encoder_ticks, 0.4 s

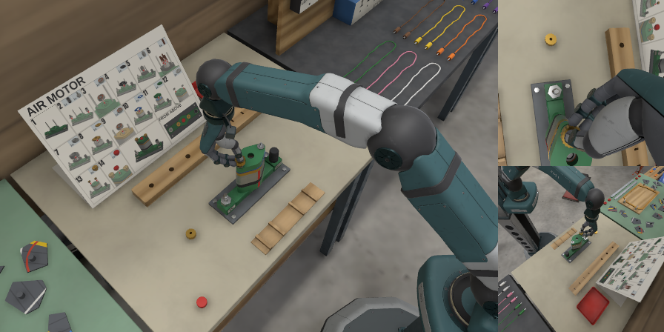R joints 36 44 63 73 -32, 524 -344 169, -60 4 -80, 80 -5 -60, 5, tips 16 40 123, 21 59 124, 4 61 125. Torso joints 630. Base. Camera 514 238 964, -2 -58 -82, -100 3 0
2458,2551,2760,2881,1680,5,16,40,123,21,59,124,4,61,125,630,0,0,2048

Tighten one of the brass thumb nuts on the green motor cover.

2501,2537,2787,2871,2241,1,16,43,122,21,58,124,4,60,124,630,0,0,2048
